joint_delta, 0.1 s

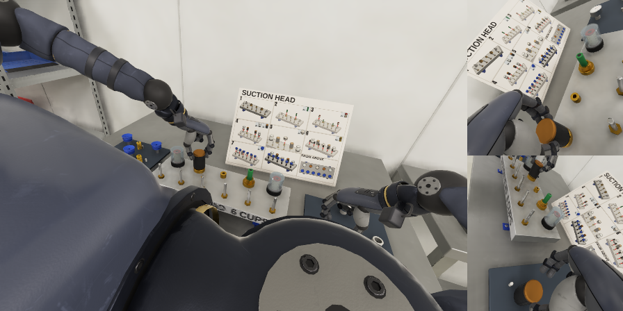R joints 100 92 -113 114 106 -47 -36, 424 -365 83, 0 0 -100, 65 76 0, 48, tips 15 16 125, 24 78 126, 7 78 126, -10 41 66, -21 39 60. L joints 112 32 -124 111 69 -36 53, 524 54 116, 0 1 -100, -77 64 0, 30, tips 16 -24 124, 25 -69 126, 6 -69 125, -10 -41 58, -21 -40 53. Torso joints 705. Base. Camera 20 -189 489, 81 21 -55, 30 -95 8

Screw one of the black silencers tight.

R501501501502498499503500t500500500m500500500r500500499l500500500 L502512486459700577188485t500482495i498511497m500509497r499500499l500499499 B500500500
